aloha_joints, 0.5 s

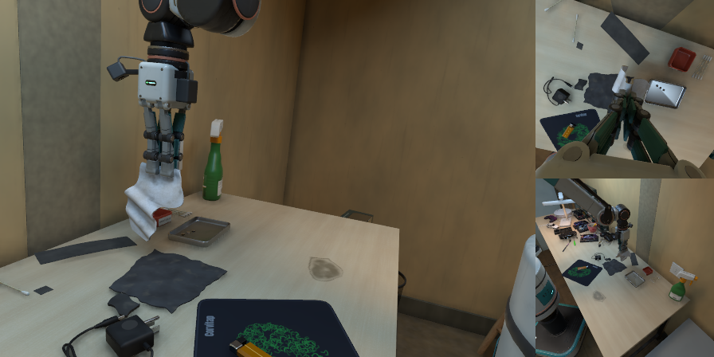R joints -31 37 135 0 90 -17, 563 328 173, 0 1 -100, 74 -67 -1, 4. Torso joints 112. Camera -51 430 296, 88 -43 -21, -42 -90 10
[-0.548, 0.647, 2.365, 0.008, 1.562, -0.291, 0.03, 0.112]

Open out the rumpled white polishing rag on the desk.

[-0.382, 0.540, 2.473, -0.003, 1.566, -0.423, 0.00, 0.112]
